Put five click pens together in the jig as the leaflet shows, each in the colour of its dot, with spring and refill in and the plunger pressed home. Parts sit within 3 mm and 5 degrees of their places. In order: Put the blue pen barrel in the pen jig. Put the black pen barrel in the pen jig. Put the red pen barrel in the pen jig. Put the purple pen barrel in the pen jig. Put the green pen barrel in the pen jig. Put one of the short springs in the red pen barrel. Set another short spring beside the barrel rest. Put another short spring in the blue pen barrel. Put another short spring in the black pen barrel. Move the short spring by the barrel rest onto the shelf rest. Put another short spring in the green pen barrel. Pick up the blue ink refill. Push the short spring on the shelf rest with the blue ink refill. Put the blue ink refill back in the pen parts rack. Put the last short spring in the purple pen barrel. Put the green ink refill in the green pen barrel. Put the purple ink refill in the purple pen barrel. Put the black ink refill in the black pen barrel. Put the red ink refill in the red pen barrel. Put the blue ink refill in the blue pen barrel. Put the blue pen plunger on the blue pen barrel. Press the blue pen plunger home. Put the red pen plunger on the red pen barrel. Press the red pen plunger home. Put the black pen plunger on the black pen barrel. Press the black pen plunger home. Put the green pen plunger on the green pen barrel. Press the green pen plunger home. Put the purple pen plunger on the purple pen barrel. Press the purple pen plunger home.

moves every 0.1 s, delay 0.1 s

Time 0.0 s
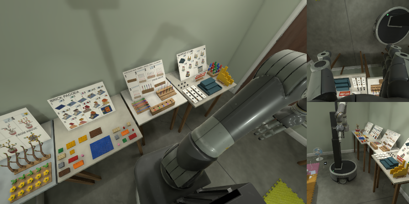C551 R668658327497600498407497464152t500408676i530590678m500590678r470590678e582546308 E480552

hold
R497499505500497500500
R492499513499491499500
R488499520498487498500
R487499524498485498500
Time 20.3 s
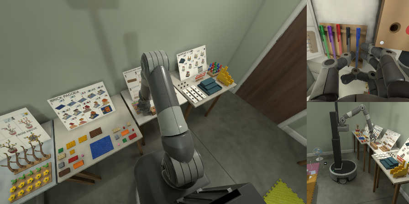C551 R478727409489597520551523417012t500481676i530516678m500516677r470475619e502570355 E480552

hold
R500502500
hold
R500503500m500500501
Rm500499501
hold
R500502500
Rt500505500i500501501m500499501
Rt500506499i500498501m500495499
Rt500506499m500495498
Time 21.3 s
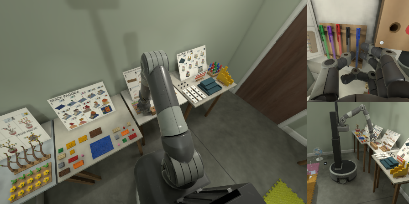C551 R478727409490597520551522417009t500482676i530516677m500514678r470475619e502570355 E480552

Rt500507498m500495498
R500502500t500507498m500495498
Rt500508498
Rt500508497
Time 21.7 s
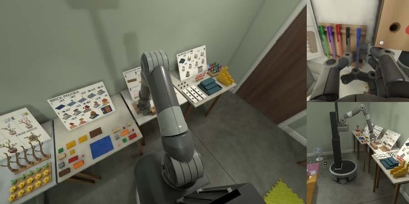C551 R478727409490597520551522417004t500485676i530513678m500512677r470475619e502570355 E480552

hold
hold
hold
Rt500496500i500503500m500503500
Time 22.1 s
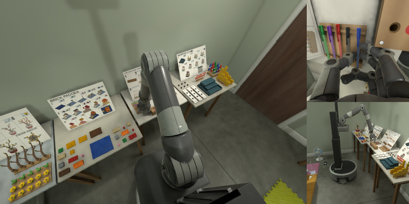C551 R478727409490597520551523417003t500486676i530513678m500513678r470475619e502570355 E480552

Ri500502500m500502500
Rm500502500
Rt500497500i500504501m500503501
Rt500500499m500504501
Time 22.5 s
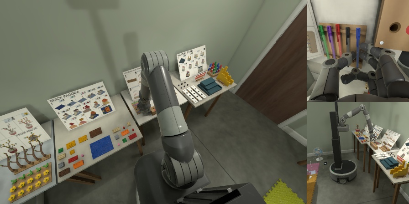C551 R478727409489597520551523417007t500483676i530513677m500514677r470475619e502570355 E480552

Rt500501500i500505502
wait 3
R501502500498500499500
R500503501497500498500e488503498
R500503501496500498500e486504498
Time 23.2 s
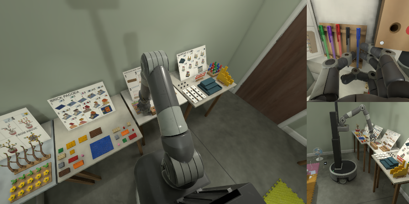C551 R478727409490598519551522417008t500483676i530514677m500515677r470475619e501570355 E480552

R499503501496500498500t500501500i500502501m500500501e488505499
R499504501497500498500m500498501
R499504501497500499500
R499504500498500499500
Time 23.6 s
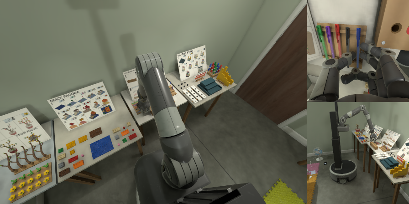C551 R478727409493599514552516416007t500483676i530514677m500514677r470475619e495571353 E480552

Rt500502500i500503502m500501501
R500504500m500503502
hold
Rt500507498i500501501m500497500
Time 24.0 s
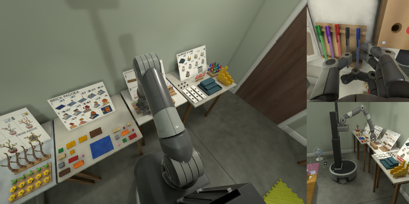C551 R478727409494599513552514416006t500483676i530514677m500513677r470475619e494572353 E480552

Rt500508497m500498500
Rt500508497i500500501
Rt500509497
Rt500509497
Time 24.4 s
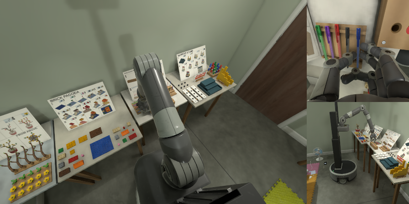C551 R478727409494599513552514416004t500485676i530514677m500513677r470475619e494572353 E480552

Rt500509496i500501501
hold
hold
hold
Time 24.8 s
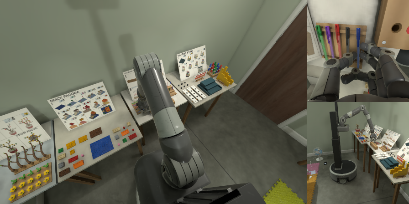C551 R478727410494599513552514415003t500487675i530514678m500514678r470475619e494572353 E480552

hold
R500503499
R500501499
R500498499
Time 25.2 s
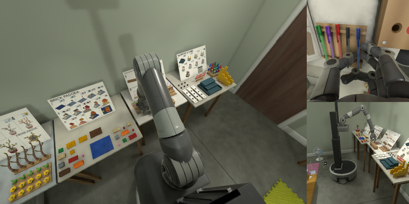C551 R478727410494599513552514415003t500487675i530514678m500514678r470475619e494572353 E480552

R500496499i500501500
R500495500t500506498m500495498
R500494500t500505498m500494498
R500494500t500504499i500498499
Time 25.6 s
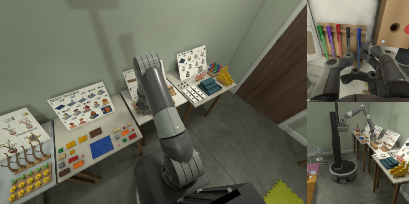C551 R478726409494599513552514415004t500489674i530516679m500516679r470475619e494570352 E480552

R500496500i500497499
R500498500
hold
hold
